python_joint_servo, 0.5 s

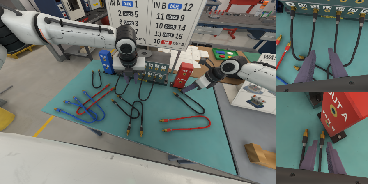R joints 79 50 -89 89 86 -61 -9, 571 -227 898, 26 27 -93, 72 -69 0, 24. L joints 105 30 -105 105 83 -78 85, 501 113 984, 29 5 -96, 15 -99 0, 34. Torso joints 392. Base. Head 10 52. Camera 144 13 1354, 61 11 -79, 17 -98 0
right.servo_j([1.383, 0.877, -1.546, 1.548, 1.506, -1.070, -0.149])
right.gripper.move(0.024)
left.servo_j([1.827, 0.515, -1.830, 1.834, 1.455, -1.360, 1.483])
left.gripper.move(0.034)
torso.move(0.392)
base.move(0.000, 0.000, 0.000)
head.move(0.176, 0.906)

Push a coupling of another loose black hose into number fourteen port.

right.servo_j([1.356, 0.852, -1.551, 1.515, 1.493, -1.043, -0.157])
head.move(0.175, 0.905)
